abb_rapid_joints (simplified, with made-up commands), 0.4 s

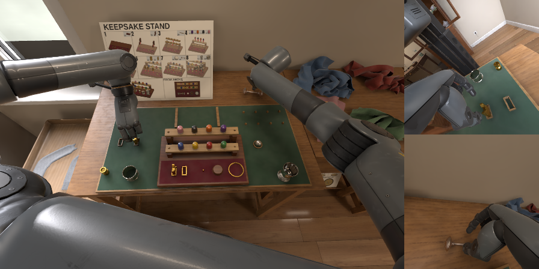R joints 62 16 -63 45 38 -53 73, 766 -63 62, -1 21 -98, 94 -32 -8, 9, tips 17 28 123, 25 64 125, 6 44 75, -13 40 67. L joints 43 80 -60 105 114 -91 -122, 402 336 84, 0 0 -100, 89 46 -1, 20, tips 16 -21 123, 26 -72 124, 6 -44 74, -13 -40 67. Torso joints 675. Base. Head 14 58. Camera 117 17 635, 51 13 -85, 24 -97 0
T_ROB_R: MoveAbsJ [61.9,16.2,-62.8,44.9,37.5,-52.9,73.2], v10, fine, tool0;
T_ROB_R: g_MoveTo 9.5;
T_ROB_R: Set_thumb [16.6,28.0,123.5];
T_ROB_R: Set_index [25.1,64.4,124.9];
T_ROB_R: Set_middle [5.6,43.7,75.3];
T_ROB_R: Set_ring [-13.1,40.4,67.1];
T_ROB_L: MoveAbsJ [43.3,80.0,-60.3,105.5,114.1,-91.2,-122.2], v10, fine, tool0;
T_ROB_L: g_MoveTo 20.2;
T_ROB_L: Set_thumb [16.3,-21.0,123.4];
T_ROB_L: Set_index [25.8,-71.7,124.4];
T_ROB_L: Set_middle [5.6,-43.8,74.4];
T_ROB_L: Set_ring [-13.1,-40.2,66.7];
Set_torso [674.8];
Set_base [0.0,0.0,0.0];
Set_head [13.9,58.0];

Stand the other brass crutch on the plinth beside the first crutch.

T_ROB_R: MoveAbsJ [61.8,16.3,-62.8,45.0,37.5,-52.9,73.2], v10, fine, tool0;
T_ROB_R: g_MoveTo 9.6;
T_ROB_R: Set_thumb [16.7,28.6,123.9];
T_ROB_R: Set_index [25.3,64.4,124.9];
T_ROB_R: Set_middle [5.6,43.0,75.0];
T_ROB_R: Set_ring [-13.1,40.5,67.1];
T_ROB_L: MoveAbsJ [41.9,77.7,-61.4,103.6,111.4,-89.4,-122.4], v60, fine, tool0;
T_ROB_L: Set_thumb [16.5,-21.1,123.4];
T_ROB_L: Set_index [25.6,-71.8,124.4];
T_ROB_L: Set_middle [5.6,-43.7,73.7];
T_ROB_L: Set_ring [-13.1,-40.2,66.8];
